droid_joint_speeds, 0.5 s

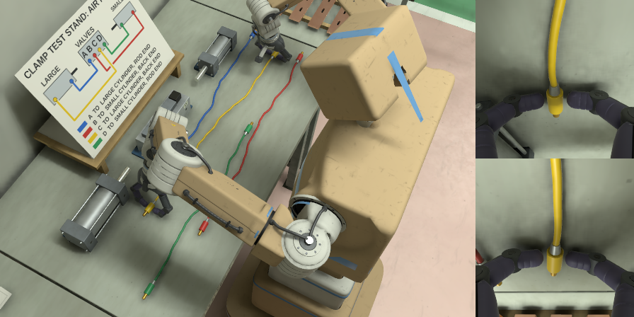R joints 106 36 -134 92 -72 0 148, 399 -435 0, -3 -34 -94, 100 -8 0, 21, tips 0 -20 130, 0 18 131. L joints 101 -1 -132 69 -71 15 153, 458 228 0, 3 34 -94, -100 9 0, 22, tips 0 20 130, 0 -18 130. Torso joints 490. Base. Camera -15 637 1254, 23 -46 -86, -88 -47 1

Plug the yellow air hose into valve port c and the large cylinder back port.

[0.00, 0.00, 0.00, 0.00, 0.00, 0.00, 0.00, 1.00, 0.000, 0.008, -0.002, 0.000, -0.014, -0.003, 0.00, 0.00, 0.00, 0.00, 0.00, 0.00, 0.00, 0.93, 0.000, -0.006, 0.000, 0.000, 0.009, 0.001, 0.000, 0.000, 0.000, 0.000]
